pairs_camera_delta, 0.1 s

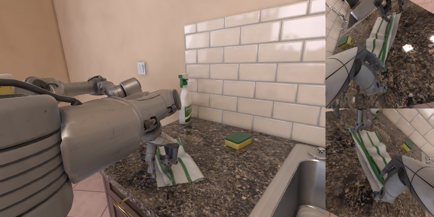R -7 193 576, -5 99 16, 69 -9 72, 28, tips 14 20 134, 16 82 136, 6 47 80, -11 43 71. L -71 131 821, -6 93 37, -83 -26 50, 49, tips 13 -18 134, 25 -84 135, 6 -84 135, -11 -84 131. Camera 1284, -7 -96 -28

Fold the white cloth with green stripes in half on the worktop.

R: position x=+4 y=+3 z=-9 rotation rx=-0.1 ry=-0.1 rz=+0.1 grip=-1 thumb thumb_x=+0 thumb_y=+0 thumb_z=+0 index index_x=+0 index_y=-1 index_z=+0 middle middle_x=+0 middle_y=+0 middle_z=+0 ring ring_x=+0 ring_y=+0 ring_z=+0 | L: position x=-1 y=+2 z=+1 rotation rx=+0.3 ry=-0.1 rz=+0.4 grip=+1 thumb thumb_x=+0 thumb_y=+0 thumb_z=+0 index index_x=+1 index_y=+0 index_z=+0 middle middle_x=+1 middle_y=+0 middle_z=+0 ring ring_x=+0 ring_y=+0 ring_z=+0
